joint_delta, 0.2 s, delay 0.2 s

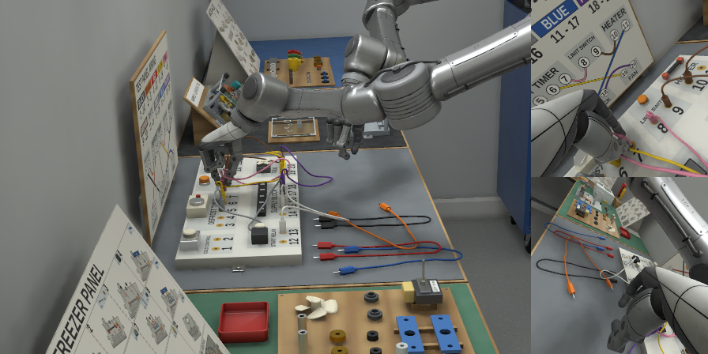R joints 67 50 -89 123 41 -44 46, 538 -26 98, 0 0 -100, 52 85 0, 12, tips 16 31 122, 18 71 124, 7 47 80, -11 44 71. L joints 66 17 -69 59 41 -52 49, 823 -1 63, 1 -1 -100, -97 26 -1, 0, tips 17 -39 134, 17 -61 136, 7 -49 68, -11 -47 60. Torso joints 802. Base. Camera 664 1831 734, 3 -94 -34, -100 -2 -5

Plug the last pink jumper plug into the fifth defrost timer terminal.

R500500500500500500500499t500500500i500501500m500500500r500500500 L497498499495498505499500t504465482i508539478m500501500r500501500 B500500500
